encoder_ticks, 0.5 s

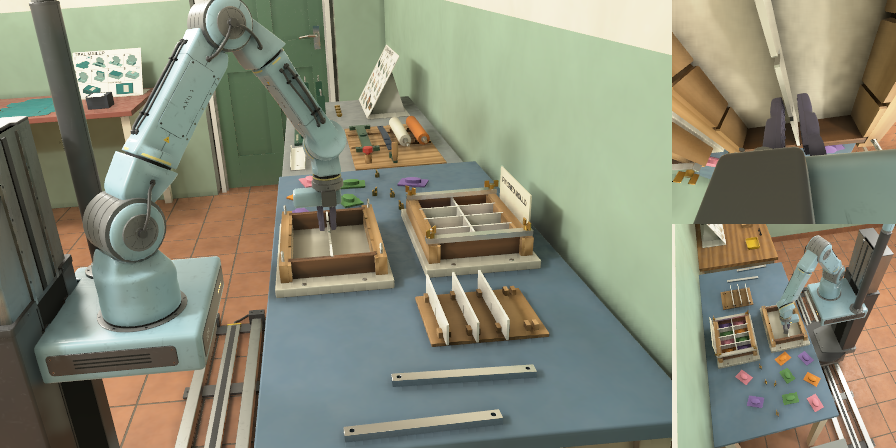R joints -41 33 -10 117 3 35 103, 435 246 57, 0 1 -100, -100 0 0, 14. Torso joints 531. Base. Camera 409 -1046 603, 3 92 -39, 100 -6 -7
1580,2428,1931,3382,2081,2443,3223,14,531,0,0,2048

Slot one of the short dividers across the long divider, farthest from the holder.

1654,2363,1908,3363,2032,2541,3122,18,531,0,0,2048
